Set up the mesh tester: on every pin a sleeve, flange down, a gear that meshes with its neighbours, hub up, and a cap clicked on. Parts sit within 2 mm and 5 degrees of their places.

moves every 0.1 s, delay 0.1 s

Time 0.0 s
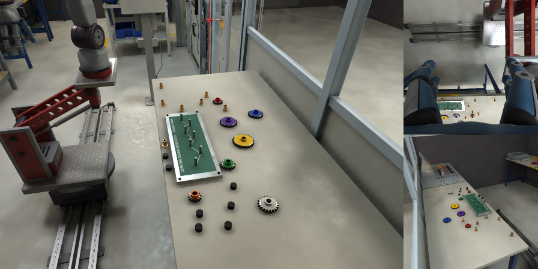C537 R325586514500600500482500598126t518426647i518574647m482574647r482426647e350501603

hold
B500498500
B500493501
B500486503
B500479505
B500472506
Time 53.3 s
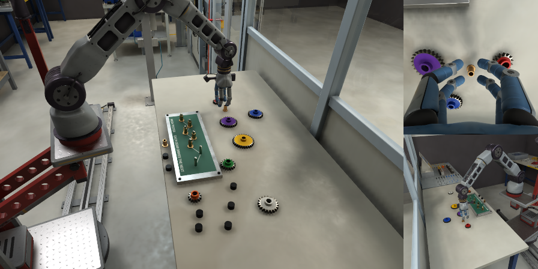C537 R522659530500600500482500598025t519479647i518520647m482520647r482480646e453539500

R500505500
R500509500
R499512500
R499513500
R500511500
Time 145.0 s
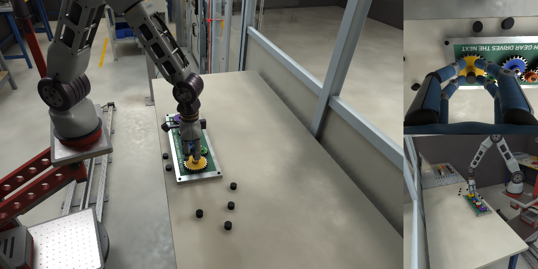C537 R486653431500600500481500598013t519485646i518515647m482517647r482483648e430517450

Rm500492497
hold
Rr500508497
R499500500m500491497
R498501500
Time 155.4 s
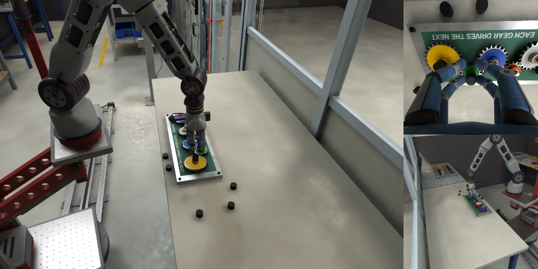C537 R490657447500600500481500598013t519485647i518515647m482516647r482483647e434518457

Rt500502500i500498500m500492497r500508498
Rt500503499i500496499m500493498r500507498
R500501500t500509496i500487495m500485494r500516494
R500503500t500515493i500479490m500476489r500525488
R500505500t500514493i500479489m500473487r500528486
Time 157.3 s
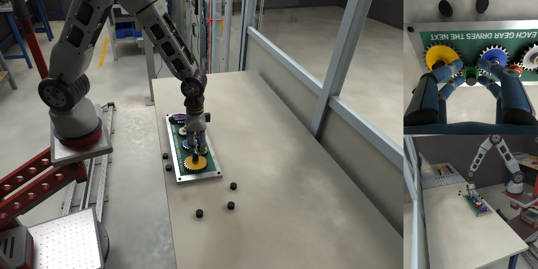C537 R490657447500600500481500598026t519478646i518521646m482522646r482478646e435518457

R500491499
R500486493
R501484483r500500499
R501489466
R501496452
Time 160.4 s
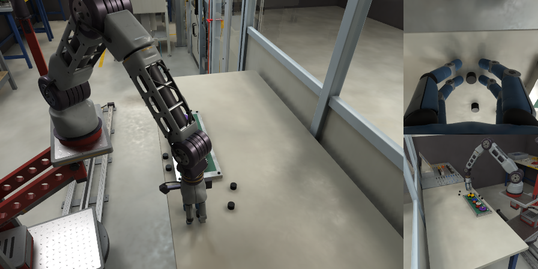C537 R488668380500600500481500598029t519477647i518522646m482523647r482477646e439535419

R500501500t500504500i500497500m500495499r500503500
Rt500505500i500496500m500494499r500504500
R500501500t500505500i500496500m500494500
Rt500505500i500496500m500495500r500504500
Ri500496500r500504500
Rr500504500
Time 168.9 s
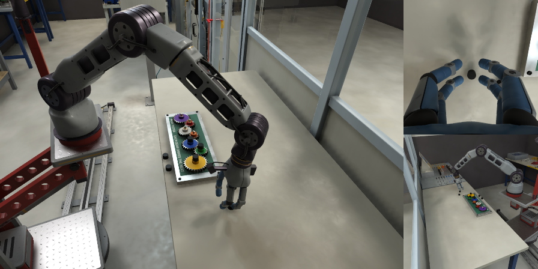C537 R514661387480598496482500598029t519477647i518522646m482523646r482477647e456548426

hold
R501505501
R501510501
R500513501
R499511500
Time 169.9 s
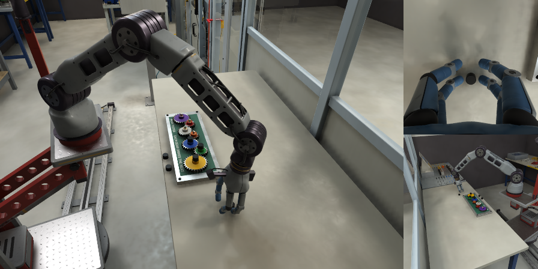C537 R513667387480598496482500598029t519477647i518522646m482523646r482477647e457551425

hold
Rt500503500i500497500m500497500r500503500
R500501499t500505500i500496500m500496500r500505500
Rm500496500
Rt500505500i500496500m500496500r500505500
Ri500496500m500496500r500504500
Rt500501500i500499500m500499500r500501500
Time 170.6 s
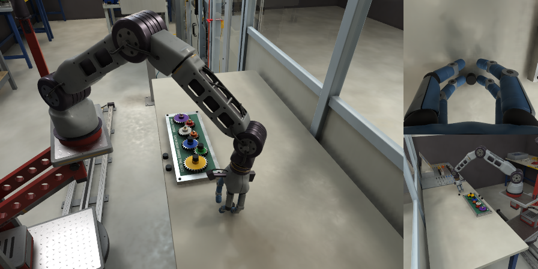C537 R513667387480598496482500598018t519484647i518518646m482519646r482482647e458551425

Rt500505498i500492497m500491497r500509497
R499499500t500511495i500485493m500483493r500518492
R499494501t500513494i500481492m500479491r500522490
R499487502i500487494r500520491
R498478506t500503499i500495498m500482493r500518493
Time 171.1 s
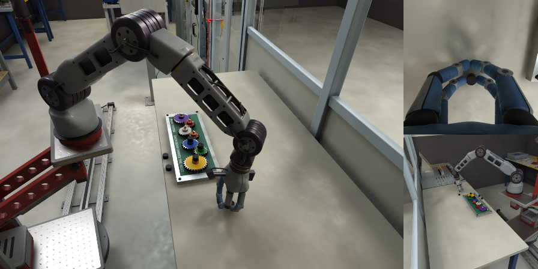C537 R513665387480598496482500598000t519493643i518505641m482517646r482485646e457550425

R495472513t500502499i500497499m500484493r500516493
R491470526t500501500i500499500m500485495r500514495
R487472537t500492504i500510505m500498501r500500501
R483478545m500497501
R482485548r500501501
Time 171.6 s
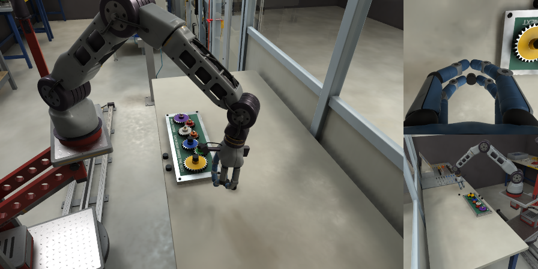C537 R509651400480598496482501598004t519489645i518509644m482518647r482483647e451538433

R482492549m500495500r500503500
R483497550m500495499
R482498550r500505499
R480498550m500495498
R481499549r500506498
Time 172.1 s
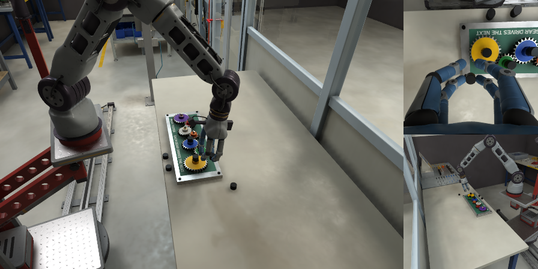C537 R499648427480598495481501598014t519485647i518515646m482517648r482482648e443526448

R482500549m500495498
R483501550m500494498r500507498
R482502551r500507497
R482503552m500494497
R482504550501500501500m500493497r500508497
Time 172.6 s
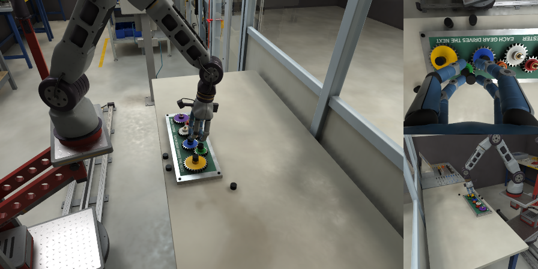C537 R490648454480598495482501598014t519485647i518515646m482517648r482483647e437520461

R485506541
R489506531r500508497
R494506518m500492497
R497506508r500509497
R499504502m500491497
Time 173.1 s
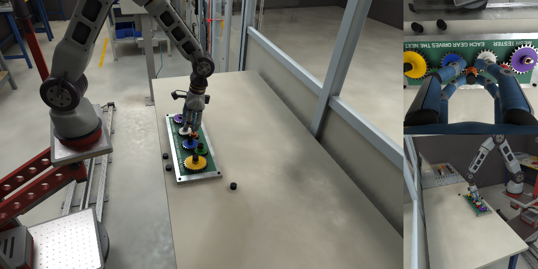C537 R484651471480598496481500598014t519485647i518515646m482517647r482483647e435518470

Rr500509497
hold
R500500500m500490497r500510497
hold
R500501499
R500503498m500489496
R500505499r500511496
R500506500
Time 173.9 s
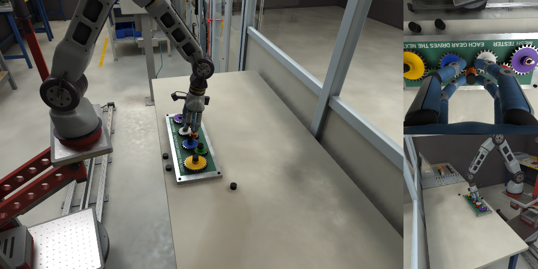C537 R484653471479598496481500598014t519485647i518515646m482517647r482483647e436519470

R500506500m500488496
R500505500r500512496
hold
hold
Rm500487496
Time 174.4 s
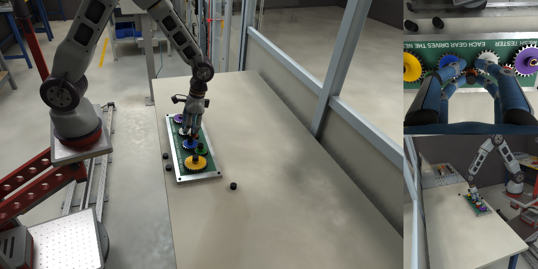C537 R484655471479598496481500598014t519485647i518515646m482516647r482483647e438520470

Rr500513495
Rt500503500i500499501m500493498r500507498
R499501499t500503499i500497499m500494498r500506498
Rt500510496i500487495m500485494r500515494
R500503499t500515492i500478489m500475488r500525488
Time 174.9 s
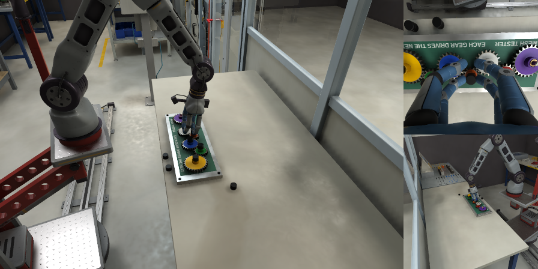C537 R484655471479598496481500598011t519487647i518514647m482517647r482483647e438520470

R500505499t500515493i500479489m500473487r500527487
R500506500t500509495i500486493m500474488r500525488
R500507500t500508496i500488494m500475489r500524489
hold
hold
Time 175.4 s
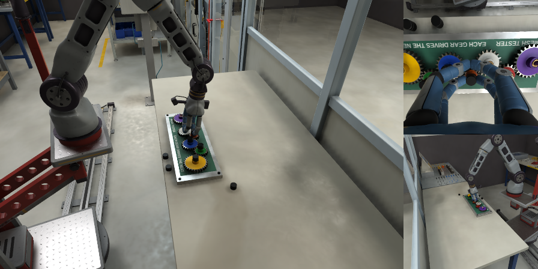C537 R484657471480598496481500598000t519494643i518505643m482516646r482485646e439520470

hold
R500503500t500506497i500490495m500478490r500521491
R500501500t500497500i500501499m500489495r500510496
R500500500t500487502i500513503m500502499r500497500
R500499499t500484503i500518504m500506501r500493501
R500499499m500507501r500492501
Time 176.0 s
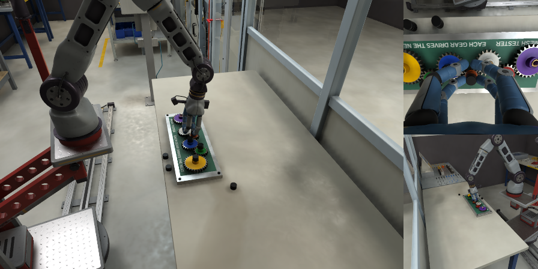C537 R484656471480598496481500598008t519486645i518510644m482518646r482483646e439520470

R501497500m500506501
R500494500m500502500r500498500
R500491499
R503487494500500499500
R507485487500500498500
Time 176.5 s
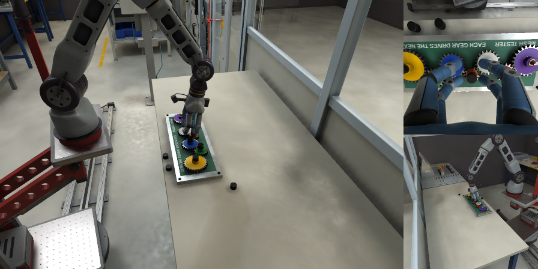C537 R484653470480598496481500598029t519477647i518523646m482524647r482477647e437519470

R514488475500500498500
R520494464501500497500
R523499457501500497500
R523501456500500497500
R524501456500500496500
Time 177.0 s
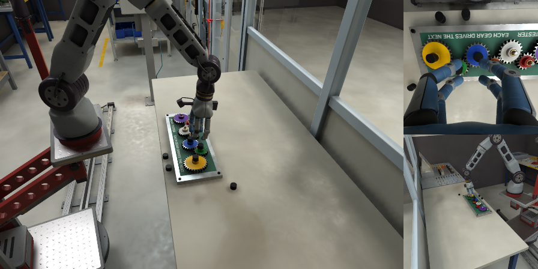C537 R493649453484599498482499598030t519477647i518523646m482523647r482477647e437519462

R523499455500500496500
R524500454500500496500
R525501454500500496500
R525503453500500496500
R524505453500500496500
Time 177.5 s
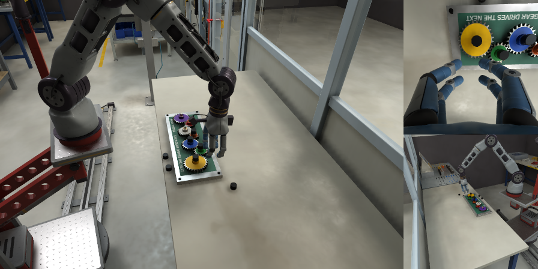C537 R506649428491600498481500598030t519477647i518523647m482523647r482477647e442524450

R524509455500500496500
R522514460500500496500
R518519470501500497500
R512521481501500497500
R506518491500500497500
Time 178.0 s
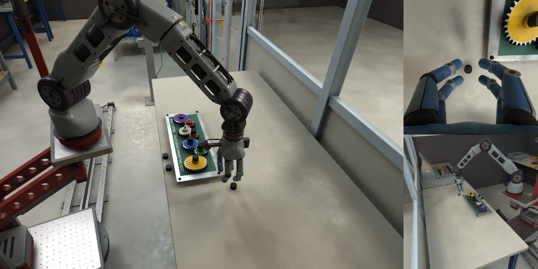C537 R517656408497600500482499598030t519477647i518523647m482523647r482477647e449535438

R502512497499500497500
R500506500
hold
hold
hold
R499505501
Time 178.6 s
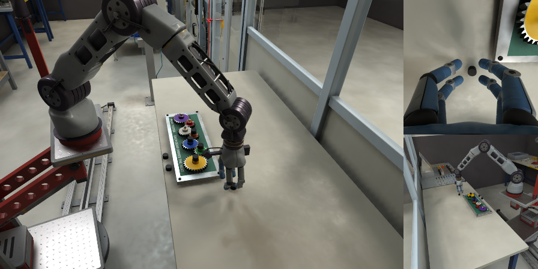C537 R518661407500600500481500598030t519477647i518523647m482523647r482477647e451538435

R497511501
R497515501
R498514500
R500511500
R500507500
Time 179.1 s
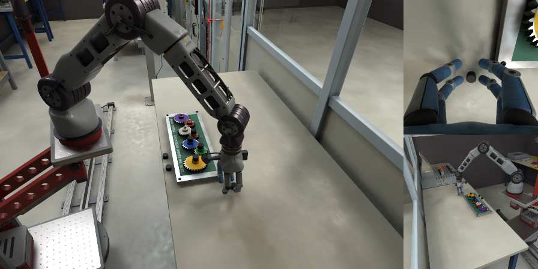C537 R517667407500600500481500598030t519477647i518523647m482523647r482477647e453540435

hold
R500501500
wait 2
Rt500504500i500497500m500496500r500504500
R499501501t500505500i500495500m500495500r500505500
Rt500505500m500495500r500505500
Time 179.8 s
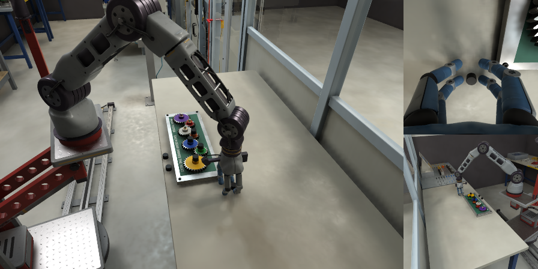C537 R517668407500600499481500598027t519479647i518521647m482522647r482478647e454541434

Rt500505500i500495500m500495500r500505500
Rt500504499i500495498m500494498r500505498
Rt500512495i500483493m500482493r500518493
Rt500519491i500473487m500471486r500529486
R500499500i500477488m500472486r500528486
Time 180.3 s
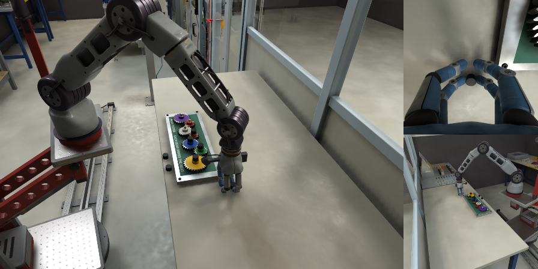C537 R517669407500600499481500598002t519490644i518508643m482516646r482484646e454541435

R500494500t500508496i500488494m500475488r500525488
R499487502t500492504i500511506m500499501r500501501
R495478507
R491471514
R485469525m500497500r500503500
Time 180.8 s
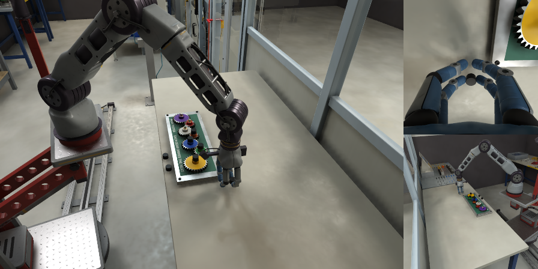C537 R515662409500600499481501598009t519487646i518512646m482518647r482482647e451537436

R479472536i500502500m500496499
R473480542r500504499
R470489544m500495499r500505499
R470494547
R471495549501500500500m500495498r500506498
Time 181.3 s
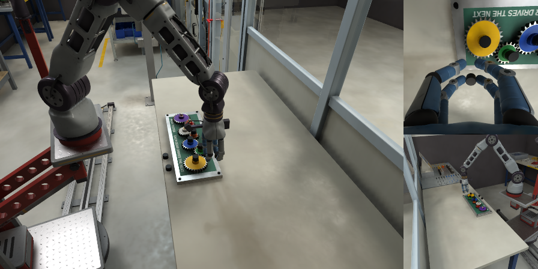C537 R504651427500600499481501598013t519485646i518515646m482517648r482483648e439523448

R472498549m500494498
R472500548r500506498
R471500549m500494498r500506498
R470499550m500493497r500507497
R470501549
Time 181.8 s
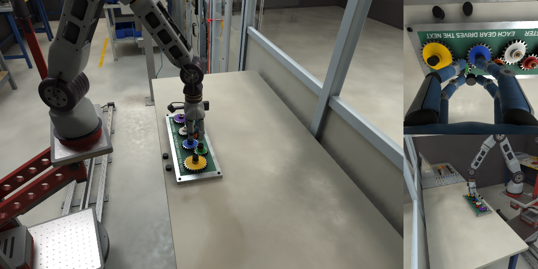C537 R488650456500600499482501598014t519485647i518515646m482517647r482483648e429514461

R472504547
R476505540m500492497r500508497
R481506531
R488506519
R494506509r500509497
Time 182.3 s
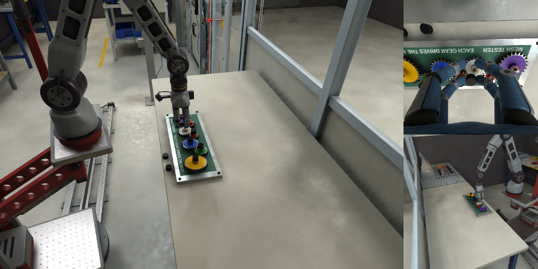C537 R475652478500600499481501598014t519485647i518515646m482517647r482483647e422511472

Rm500491497
R500501501
hold
Rm500490497r500510497
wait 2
R499502500
R499504500m500489496r500511496
